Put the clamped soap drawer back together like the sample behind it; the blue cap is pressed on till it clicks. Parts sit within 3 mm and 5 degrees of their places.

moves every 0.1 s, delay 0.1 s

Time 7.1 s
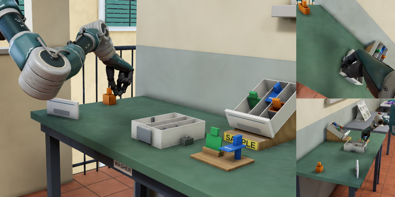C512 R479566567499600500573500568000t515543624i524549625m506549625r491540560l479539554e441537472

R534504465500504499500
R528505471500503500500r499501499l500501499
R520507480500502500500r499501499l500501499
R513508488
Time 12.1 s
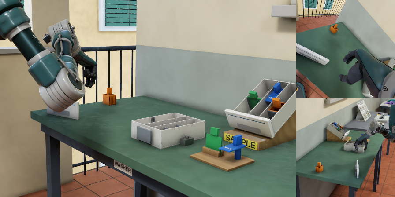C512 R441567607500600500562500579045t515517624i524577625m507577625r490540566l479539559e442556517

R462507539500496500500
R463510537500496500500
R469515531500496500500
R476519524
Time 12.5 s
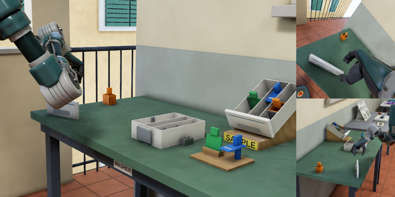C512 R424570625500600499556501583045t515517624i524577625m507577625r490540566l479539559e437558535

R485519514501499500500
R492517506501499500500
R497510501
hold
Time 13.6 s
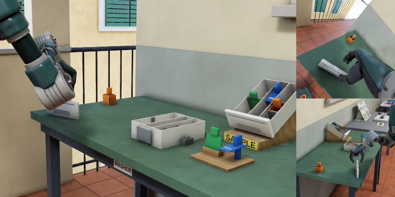C512 R417579633500600500554500584045t515517624i524577625m507577625r490540566l479539559e432560539

hold
R499500500
hold
R499502500t500504500i500498500m500497500
R499507499t500507500i500495500m500495500
R498513498500501500500t500506500m500495500
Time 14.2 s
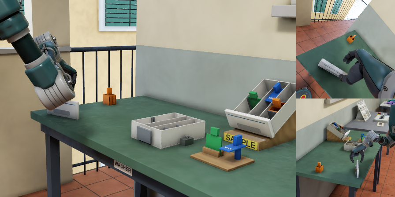C512 R418579632500600500554500584044t515517624i524577625m507576625r490540566l479539559e432560538

R498516498t500505500i500496500m500495500
R498517499t500504500i500496500m500495500e500501493
R499514499t500504500i500496500m500495500
R499509500t500504500i500496500m500495500
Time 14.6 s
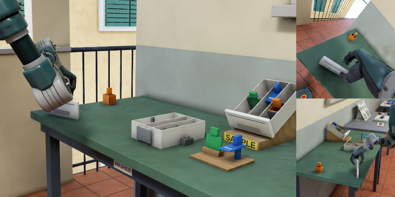C512 R417584632500600500554500584033t515524624i524572625m507571625r490540566l479539559e431561536

R498505500t500504500i500496500m500495500
Rt500504500i500496500m500495500
Rt500504500i500496500m500494500
Rt500504500i500496500m500494500
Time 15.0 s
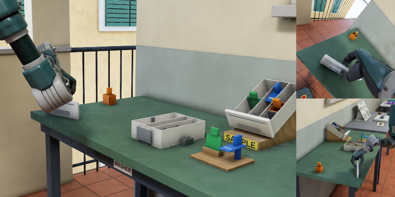C512 R417588632500600500554500584021t515529624i524566625m507564625r490540566l479539559e431562535

Rt500504500i500496500m500494500
Rt500505500i500496500m500494500
Rt499500500i500495500m500494500
Ri500495500m499499499
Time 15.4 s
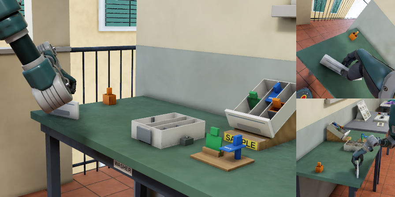C512 R417588632500600500554500584013t515532625i524562625m507558626r490540566l479539559e431562535

Ri499495500
Ri499495500
Ri500495500
R499498500t501508498i499498499m500497499
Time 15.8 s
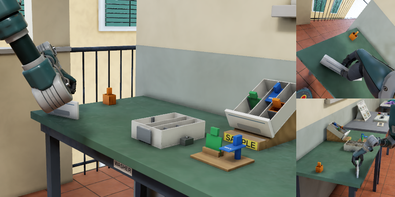C512 R417588632500600500554500584011t515531625i524556626m506557625r490540566l479539559e431561535

R499495500t501516496i499496498m500494498r500500497l500500498
R499489500t502521493i498494496m500492496l501500497
R499486500t502518494i498492497r500500497
R499489500i498490496m499490495r500500497l501501497
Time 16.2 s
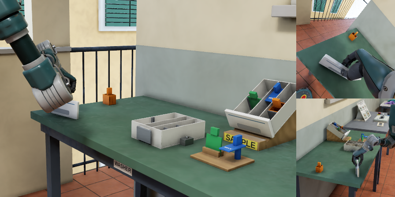C512 R417585632500600500554500584008t515534624i524556626m506556625r490540564l479539558e431561535

Rr500500497
Rm499490496l500500498
Rt502517494r500500497l500500498
hold
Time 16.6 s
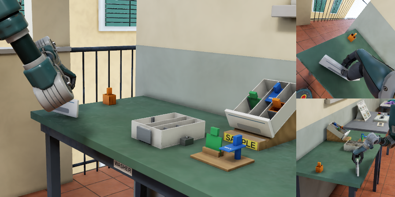C512 R417583632500600500554500584007t515534624i524556625m506556625r490540561l479540555e431561536

R500495498i498491497r500501497l500501498
R503483495
R509472490500502500500
R517470482500503500500t501518494r499501499l500501499
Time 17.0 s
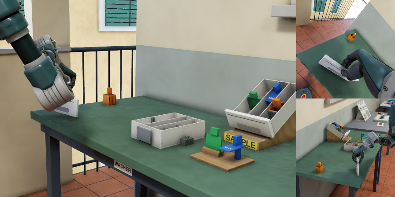C512 R418580631500600500554500584007t515533624i524555625m506555625r490541557l479540553e432561536

R526474474500503499500
R533480466499504499500e521492472
R537485462499504500500r500502499l500501499e520492464
R538490462500504500500e517492459
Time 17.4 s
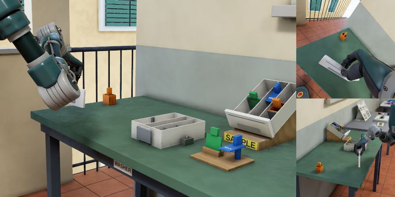C512 R428569620500600500558500581007t515533624i524555625m506555625r490541557l478541552e438558530

R538494462500504500500e513491455
R538497462500505500500e510489453
R539499461500505500500
R540500460499504500500
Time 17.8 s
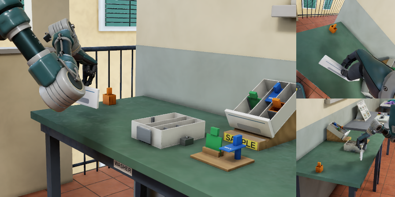C512 R442566605500600500563500578007t515533624i524555626m506555625r490543556l478542551e443554511

R540499460499504500500
R539499460500504499500
R538499460500505499500
R538499460499505500500
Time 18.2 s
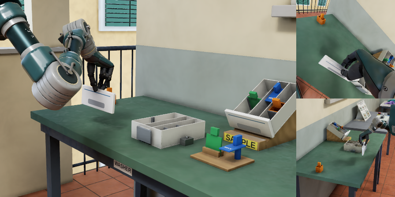C512 R461566586500600500568500573007t515533624i524555626m506555625r490543556l478542551e444547490

R538500461499504500500
R538500461500504500500
R538501460500504500500e492473463
R538501460500505499500e492473467
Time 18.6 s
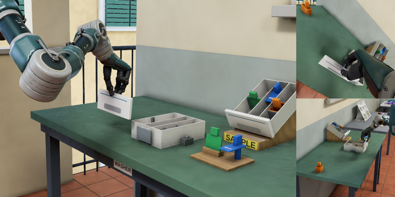C512 R477566569500600500572500569007t515533624i524555626m506555625r490543556l478542551e441538473

R537503462500504499500
R533505467500503500500
R527506474500502500500
R518508483
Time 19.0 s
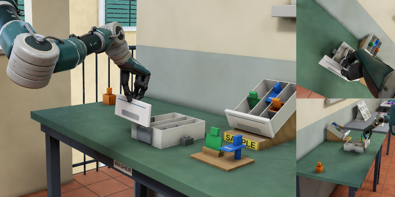C512 R492568552500600500576500565007t515533624i524555626m506555625r490543556l478542551e438529462

R510507490500501499500
R503504496
hold
hold
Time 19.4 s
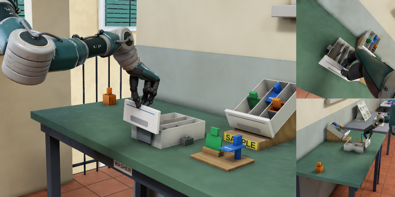C512 R498571546500600500577500564007t515533624i524555626m506555625r490543556l478542551e436527460

hold
R499499501
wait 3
Rt500517495i499492497m500490495
R498499502
hold
